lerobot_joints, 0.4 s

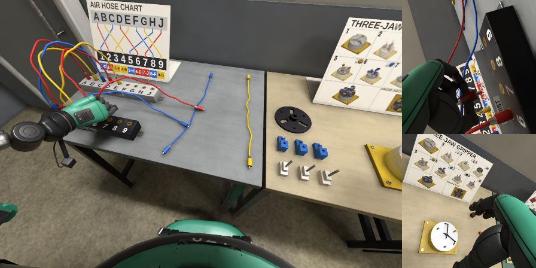R joints 71 124 -26 114 -78 89 -148, 297 -500 423, 1 0 -100, 86 -51 1, 96, tips 15 -12 123, 21 106 124, 4 106 125, -13 107 122, -28 104 102. L joints 52 101 -80 125 126 15 -116, 479 381 93, 81 37 -46, -41 91 -1, 0, tips 17 -37 105, 19 -60 107, 6 -45 62, -10 -44 56, -22 -42 51. Torso joints 251. Base. Head 5 48. Camera 127 7 473, 57 6 -82, 8 -100 -1
{"right_j1.pos": 70.6, "right_j2.pos": 123.7, "right_j3.pos": -25.9, "right_j4.pos": 113.6, "right_j5.pos": -77.9, "right_j6.pos": 88.6, "right_j7.pos": -147.7, "right_grip.pos": 100, "right_thumb_x.pos": 15.0, "right_thumb_y.pos": -12.1, "right_thumb_z.pos": 123.1, "right_index_x.pos": 21.1, "right_index_y.pos": 105.7, "right_index_z.pos": 124.2, "right_middle_x.pos": 4.0, "right_middle_y.pos": 106.3, "right_middle_z.pos": 125.3, "right_ring_x.pos": -12.5, "right_ring_y.pos": 106.7, "right_ring_z.pos": 121.6, "right_little_x.pos": -28.1, "right_little_y.pos": 104.4, "right_little_z.pos": 102.2, "left_j1.pos": 52.5, "left_j2.pos": 101.2, "left_j3.pos": -79.6, "left_j4.pos": 124.9, "left_j5.pos": 125.7, "left_j6.pos": 15.4, "left_j7.pos": -116.3, "left_grip.pos": 0, "left_thumb_x.pos": 17.3, "left_thumb_y.pos": -36.9, "left_thumb_z.pos": 105.0, "left_index_x.pos": 18.7, "left_index_y.pos": -59.6, "left_index_z.pos": 106.8, "left_middle_x.pos": 6.2, "left_middle_y.pos": -44.9, "left_middle_z.pos": 62.4, "left_ring_x.pos": -10.0, "left_ring_y.pos": -43.6, "left_ring_z.pos": 55.9, "left_little_x.pos": -21.8, "left_little_y.pos": -41.9, "left_little_z.pos": 50.9, "t1.pos": 250.9, "forward.pos": 0.0, "left.pos": 0.0, "turn_left.pos": 0.0, "pan.pos": 4.8, "tilt.pos": 48.2}

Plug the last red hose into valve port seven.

{"right_j1.pos": 70.7, "right_j2.pos": 123.7, "right_j3.pos": -26.0, "right_j4.pos": 113.6, "right_j5.pos": -77.9, "right_j6.pos": 88.6, "right_j7.pos": -147.7, "right_grip.pos": 100, "right_thumb_x.pos": 14.9, "right_thumb_y.pos": -12.0, "right_thumb_z.pos": 123.1, "right_index_x.pos": 21.1, "right_index_y.pos": 105.6, "right_index_z.pos": 124.3, "right_middle_x.pos": 3.9, "right_middle_y.pos": 106.3, "right_middle_z.pos": 125.3, "right_ring_x.pos": -12.6, "right_ring_y.pos": 106.7, "right_ring_z.pos": 121.6, "right_little_x.pos": -28.2, "right_little_y.pos": 104.3, "right_little_z.pos": 102.2, "left_j1.pos": 52.3, "left_j2.pos": 101.2, "left_j3.pos": -79.5, "left_j4.pos": 125.0, "left_j5.pos": 126.0, "left_j6.pos": 15.4, "left_j7.pos": -116.6, "left_grip.pos": 0, "left_thumb_x.pos": 19.8, "left_thumb_y.pos": -43.7, "left_thumb_z.pos": 102.0, "left_index_x.pos": 20.5, "left_index_y.pos": -50.6, "left_index_z.pos": 102.8, "left_middle_x.pos": 6.2, "left_middle_y.pos": -45.9, "left_middle_z.pos": 61.4, "left_ring_x.pos": -10.0, "left_ring_y.pos": -43.6, "left_ring_z.pos": 54.9, "left_little_x.pos": -21.8, "left_little_y.pos": -42.9, "left_little_z.pos": 49.9, "t1.pos": 250.9, "forward.pos": 0.0, "left.pos": -0.1, "turn_left.pos": 0.0, "pan.pos": 4.8, "tilt.pos": 48.1}
